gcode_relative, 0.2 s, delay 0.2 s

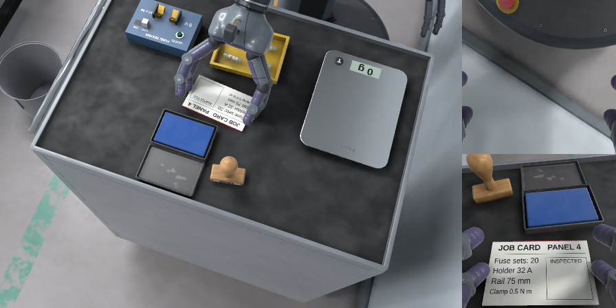R 395 -594 992, 47 -56 -68, -77 -64 0, 117, tips 22 -68 176, 22 68 176, -22 70 175, -22 -68 176. L 132 307 435, 9 0 -100, -97 21 -9, 151, tips 22 87 176, 22 -87 176, -22 -87 176, -22 87 176. Camera 770 -781 1821, -30 18 -94, 44 90 3

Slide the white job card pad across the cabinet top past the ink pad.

T1 G91 G1 X-30.5 Y-31.5 Z0.2 A-0.5 B-0.4 C1.7 S117.1
